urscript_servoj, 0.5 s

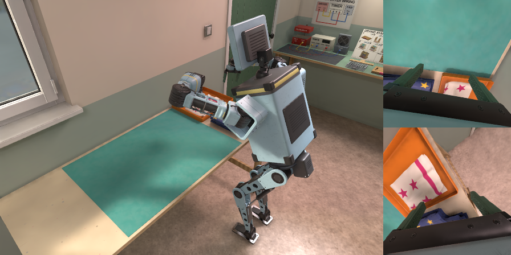R joints 106 58 -70 94 -89 92 56, 542 -337 182, 9 18 -98, -34 -92 -19, 109. L joints 139 37 -108 113 97 -77 -17, 477 152 191, 14 0 -99, 99 -1 14, 110. Torso joints 414. Base. Camera -523 1248 1091, 56 -59 -58, -74 -68 -2
servoj([1.8538, 1.0155, -1.2198, 1.6427, -1.5500, 1.6116, 0.9759]) # right
rq_move(3) # right
servoj([2.4183, 0.6500, -1.8930, 1.9784, 1.6926, -1.3394, -0.2953]) # left
rq_move(0) # left
set_torso([0.414])
set_base([0.000, 0.000, 0.0000])

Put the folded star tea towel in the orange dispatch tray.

halt
